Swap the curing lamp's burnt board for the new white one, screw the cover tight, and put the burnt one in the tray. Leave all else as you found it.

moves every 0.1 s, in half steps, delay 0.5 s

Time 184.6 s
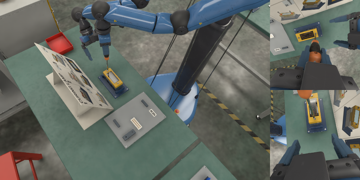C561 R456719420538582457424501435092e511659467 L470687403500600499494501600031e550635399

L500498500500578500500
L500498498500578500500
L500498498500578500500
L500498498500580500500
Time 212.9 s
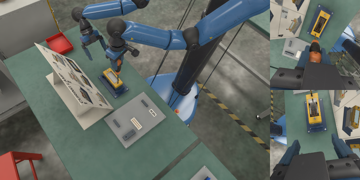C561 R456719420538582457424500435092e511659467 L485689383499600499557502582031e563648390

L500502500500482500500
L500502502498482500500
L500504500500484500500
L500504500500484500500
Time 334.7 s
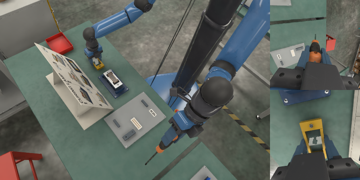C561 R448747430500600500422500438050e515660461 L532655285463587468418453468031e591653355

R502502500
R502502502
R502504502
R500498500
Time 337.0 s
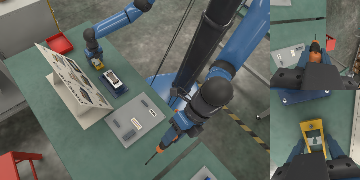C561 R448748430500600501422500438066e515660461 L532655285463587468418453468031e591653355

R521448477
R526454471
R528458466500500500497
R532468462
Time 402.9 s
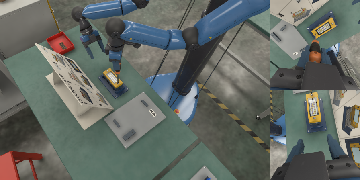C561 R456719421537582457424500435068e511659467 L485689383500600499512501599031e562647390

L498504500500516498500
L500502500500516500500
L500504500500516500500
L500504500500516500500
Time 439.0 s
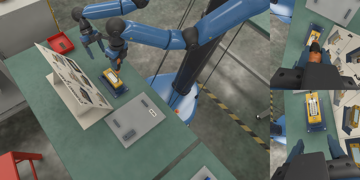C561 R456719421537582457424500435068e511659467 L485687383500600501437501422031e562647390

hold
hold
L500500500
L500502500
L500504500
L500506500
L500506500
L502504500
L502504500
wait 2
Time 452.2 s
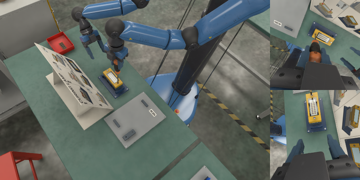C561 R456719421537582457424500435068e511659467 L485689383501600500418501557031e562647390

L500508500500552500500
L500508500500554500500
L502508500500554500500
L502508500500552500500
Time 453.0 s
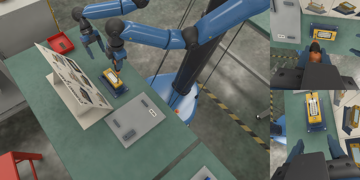C561 R456719421537582457424500435068e511659467 L485689383501600499452501588031e562647390

L502508498500554500500
L498508500500552498500
L498508500500552498500
L502508500500554500500
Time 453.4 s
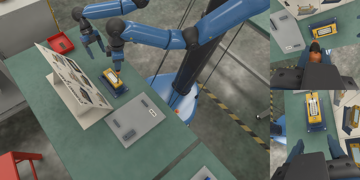C561 R456719421537582457424500435068e511659467 L485689383500600499490501599031e563648390

L502508500500554500500
L502508500500552500500
L502508500500552500500
L502508500500554500500
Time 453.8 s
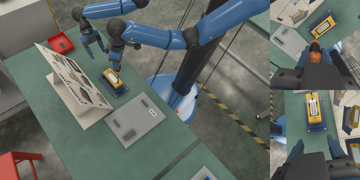C561 R456719421537582457424500435068e511659467 L485689383500600499529501596031e562647390

L498508500500554498500
L498508500500552498500
L502508500500552500500
L502508500500554500500
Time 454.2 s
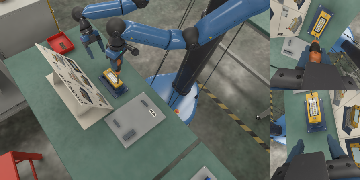C561 R456719421537582457424500435068e511659467 L485689383499600499564502577031e563648390

L502508496502554500500
L502508496502554500500
L502508500500552500500
L502508502498552500500
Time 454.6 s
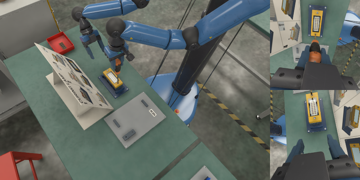C561 R456719421537582457424500435068e511659467 L485689383499600499589501546031e563648390

L502508498500554500500
L498508500500554498500
L498508500500554498500
L502508500500554500500
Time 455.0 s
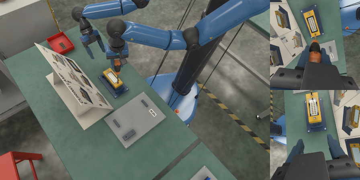C561 R456719421537582457424500435068e511659467 L485689383498600500600501507031e563648390

L502510500500552500500
L502504500500538500500
L502496500500514500500
L502496500500498500500
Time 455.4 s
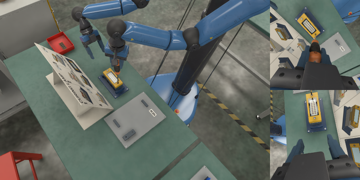C561 R456719421537582457424500435068e511659467 L485689383499600500594501467031e563648390

L498496500500492498500
L502496500500492500500
hold
L502494500
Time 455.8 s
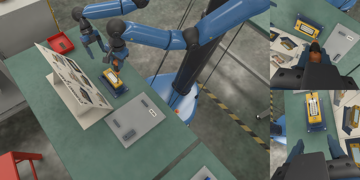C561 R456719421537582457424500435068e511659467 L485689383498600500580501440031e563648390

L500494500
hold
L500498500
hold
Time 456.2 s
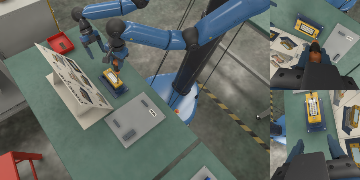C561 R456719421537582457424500435068e511659467 L485688383499600500582501443031e563648390

hold
hold
hold
hold
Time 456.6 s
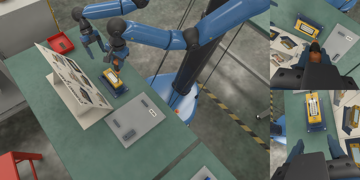C561 R456719421537582457424500435068e511659467 L485688383499600500582501443031e563648390

hold
L500500500500494500500
L500498500500464500500
L500498500500434500500
L500498502500420500500
L502500502500416500500
L502498500500416500500
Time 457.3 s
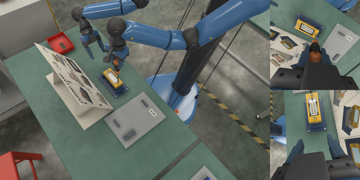C561 R456719421537582457424500435068e511659467 L485688383499600500583501444031e563648390

L500498500500418500500
L500498500500418500500
L500500500500416500500
L500500500500416500500
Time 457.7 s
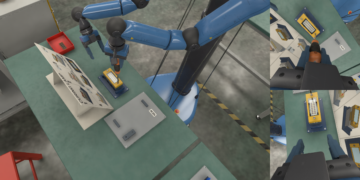C561 R456719421537582457424500435068e511659467 L485688383499600500600501491031e563648390

L500498500500416500500
L502498502500416500500
L502498502500418500500
L500500500500418500500
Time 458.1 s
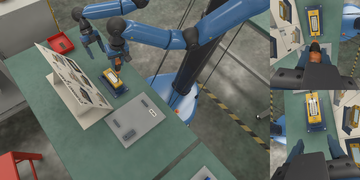C561 R456719421537582457424500435068e511659467 L485688383499600499585501552031e563648390

L500500496502416500500
L500500496502416500500
L502498500500416500500
L502498500500416500500
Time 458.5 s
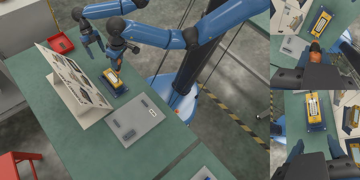C561 R456719421537582457424500435068e511659467 L485688383500600499537501593031e563648391

L502500502500416500500
L500498502500416500500
L500498500500424500500
L500498500500454500500
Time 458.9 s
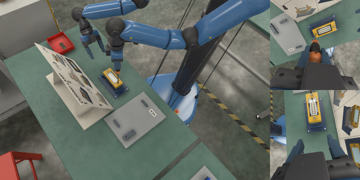C561 R456719421537582457424500435068e511659467 L485688383501600499474501597031e562647390

L500500500500484500500
hold
hold
hold
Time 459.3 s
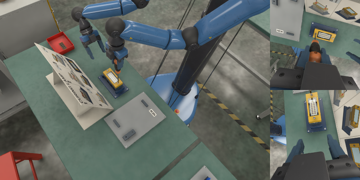C561 R456719421537582457424500435068e511659467 L485688383501600500422501562031e562647390

hold
hold
hold
L500498500
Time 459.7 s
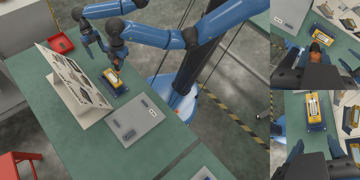C561 R456719421537582457424500435068e511659467 L485688383501600500414501551031e562647390

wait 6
L500500502
L500502502
L500504500
L500504500
L500504500
L500506500
L502506500
hold
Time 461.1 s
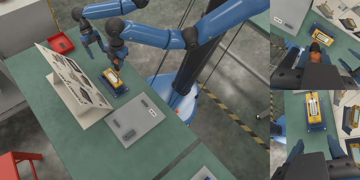C561 R456719421537582457424500435068e511659467 L485688383501600500414501551031e562647390

hold
hold
hold
L500504500
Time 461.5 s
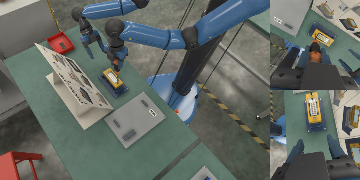C561 R456719421537582457424500435068e511659467 L485689383501600500414501551031e562647390

hold
L500506500
L500508500
hold
L500508500500510500500
L500508500500532500500
L500508500500548500500
L504508500500552502500
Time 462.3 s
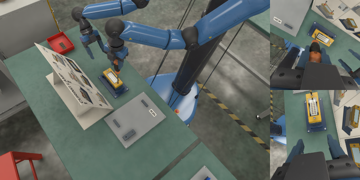C561 R456719421537582457424500435068e511659467 L485689383501600500414501551031e562647390

L504508500500552502500
L500508500500554500500
L498508500500554498500
L502508500500552500500
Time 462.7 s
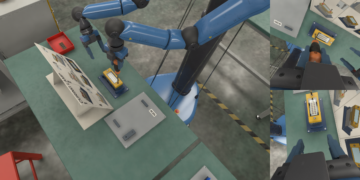C561 R456719421537582457424500435068e511659467 L485689383501600500423501564031e562647390

L502508500500552500500
L502508500500554500500
L502508500500554500500
L502508500500552500500
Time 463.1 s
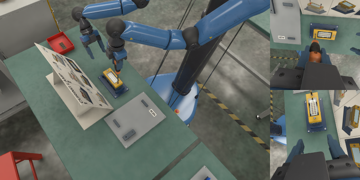C561 R456719421537582457424500435068e511659467 L485689383501600499455501589031e562647390

L498508500500552498500
L498508500500554498500
L502508500500554500500
L502508500500552500500
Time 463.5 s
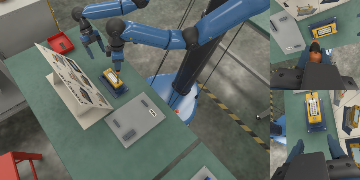C561 R456719421537582457424500435068e511659467 L485689383500600499493501600031e563648390

L502508500500552500500
L502508500500554500500
L502508500500554500500
L498508496502552498500
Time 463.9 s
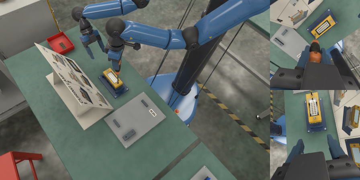C561 R456719421537582457424500435068e511659467 L485689383500600499532501595031e563648390

L498508496502552498500
L502508500500554500500
L500508502498554500500
L500508500500552500500
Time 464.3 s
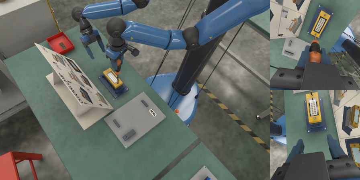C561 R456719421537582457424500435068e511659467 L485689383499600498567502574031e563648391

L502508500500552500500
L502508500500554500500
L502508500500554500500
L502508500500552500500
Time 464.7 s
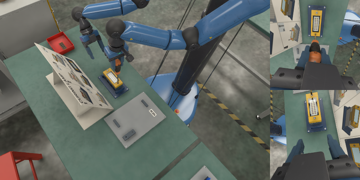C561 R456719421537582457424500435068e511659467 L485689383499600499591501542031e563648390

L502508500500552500500
L502508500500554500500
L502508500500554500500
L498508500500552498500
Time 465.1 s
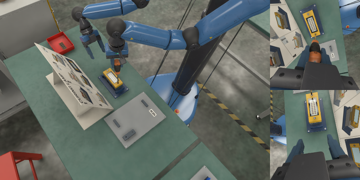C561 R456719421537582457424500435068e511659467 L485689383499600499600501503031e563648390

L498504500500538498500
L502498500500514500500
L502496496502498500500
L502496496502492500500
